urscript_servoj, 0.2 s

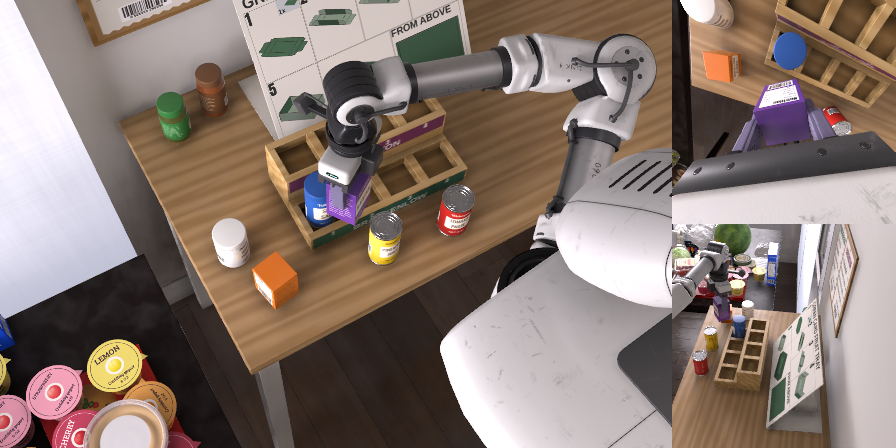R joints 60 110 -69 126 -61 93 42, 582 56 1020, 0 1 -100, 48 -88 -1, 54. Torso joints 586. Base. Camera 71 437 2067, 39 -27 -88, -57 -82 0
servoj([1.0527, 1.9256, -1.2076, 2.2035, -1.0697, 1.6275, 0.7348])
rq_move(130)
set_torso([0.586])
set_base([0.000, 0.000, 0.0000])

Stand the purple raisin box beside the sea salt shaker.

servoj([1.0890, 1.9458, -1.2392, 2.1672, -1.0832, 1.6186, 0.8204])
rq_move(140)
